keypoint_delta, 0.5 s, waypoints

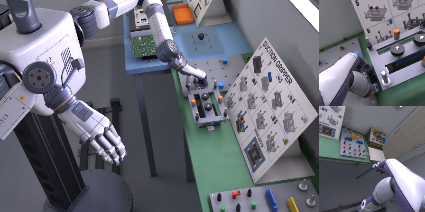R -203 626 605, 0 100 0, 89 0 -45, 96, tips 15 -12 123, 21 106 124, 4 106 125, -13 107 122, -28 104 102. L 69 918 1136, 3 94 -34, -100 0 -9, 14, tips 15 -26 124, 15 -67 125, 6 -43 74, -10 -40 66, -21 -39 60. Base. Camera 1754, -6 64 76, 100 10 0

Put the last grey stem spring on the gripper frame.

R500500500i500500500m500500500r500500500 L500501500508500501493500500t500496500i501507500m500500500r500500500l500500500 B500500500
